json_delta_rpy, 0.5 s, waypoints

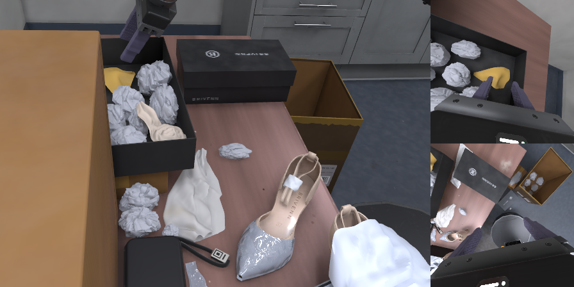R 462 22 376, 0 0 -100, 0 -100 0, 110. L 780 347 176, 49 10 -86, 67 -67 30, 50. Camera 220 899 600, 37 -65 -66, -82 -57 10

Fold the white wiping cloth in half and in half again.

{"right": {"position": {"x": 0.3, "y": 0.0, "z": -0.2}, "rotation": {"roll": 0.1, "pitch": -0.1, "yaw": 0.0}}, "left": {"position": {"x": -62.1, "y": 25.5, "z": 58.7}, "rotation": {"roll": -4.5, "pitch": 3.8, "yaw": 10.0}}}
